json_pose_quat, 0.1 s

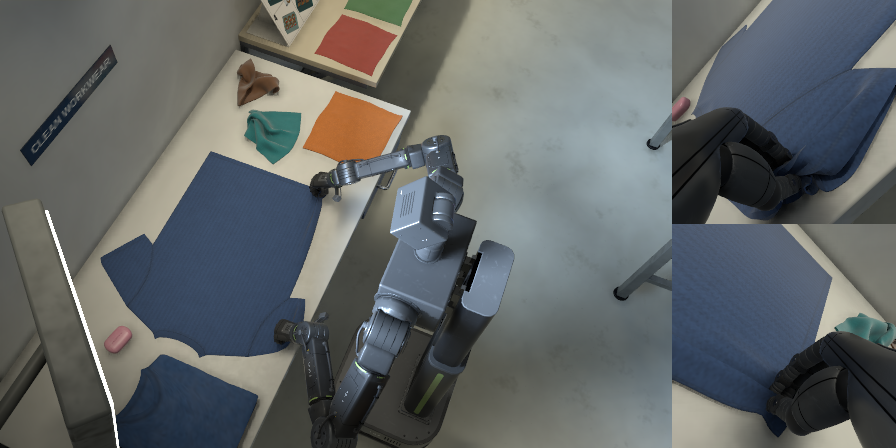R 480 -327 813, 0 0 -100, 100 0 0, 0, tips 14 35 102, 18 48 105, 6 48 104, -10 42 102, -23 44 92. L 363 179 813, 0 0 -100, -99 10 0, 0, tips 13 -34 103, 17 -47 105, 4 -46 105, -11 -42 102, -23 -44 92. Base. Camera 32 719 2641, 17 -46 -87, -92 -39 3
{"right": {"position": [0.480, -0.327, 0.813], "rotation": [0.001, 0.708, 0.707, 0.000], "gripper": 0.000, "thumb": [0.014, 0.035, 0.102], "index": [0.018, 0.048, 0.105], "middle": [0.006, 0.048, 0.104], "ring": [-0.010, 0.042, 0.102], "little": [-0.023, 0.044, 0.092]}, "left": {"position": [0.363, 0.179, 0.813], "rotation": [0.002, -0.671, 0.742, -0.001], "gripper": 0.000, "thumb": [0.013, -0.034, 0.103], "index": [0.017, -0.047, 0.105], "middle": [0.004, -0.046, 0.105], "ring": [-0.011, -0.042, 0.102], "little": [-0.023, -0.044, 0.092]}, "base": [0.000, 0.000, 0.000]}

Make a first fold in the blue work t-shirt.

{"right": {"position": [0.479, -0.326, 0.815], "rotation": [0.000, 0.708, 0.707, -0.001], "thumb": [0.017, 0.066, 0.083], "index": [0.016, 0.029, 0.096], "middle": [0.004, 0.038, 0.100]}, "left": {"position": [0.362, 0.178, 0.812], "rotation": [0.000, -0.671, 0.742, 0.000], "thumb": [0.015, -0.051, 0.095], "index": [0.017, -0.037, 0.101], "middle": [0.004, -0.042, 0.103], "little": [-0.023, -0.043, 0.092]}}
